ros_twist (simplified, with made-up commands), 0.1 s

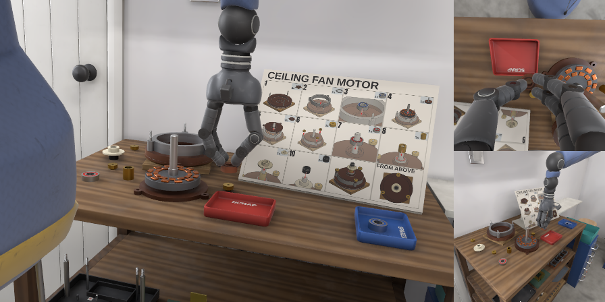R 645 -200 105, 1 0 -100, -1 100 0, 9, tips 0 -16 177, 15 15 178, -15 15 179. Base. Camera -189 -428 350, 93 26 -26, 29 -96 7

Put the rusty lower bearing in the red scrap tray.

twist: {linear: {x: -0.116, y: -0.098, z: -0.050}, angular: {x: 0.00, y: 0.00, z: 0.00}}
gripper: {position: 0.000}
thumb: {thumb_x: 0.000, thumb_y: 0.000, thumb_z: 0.000}
index: {index_x: 0.000, index_y: 0.000, index_z: 0.000}
middle: {middle_x: 0.000, middle_y: 0.000, middle_z: 0.000}
cmd_vel: {linear: {x: 0.000, y: 0.000}, angular: {z: 0.00}}
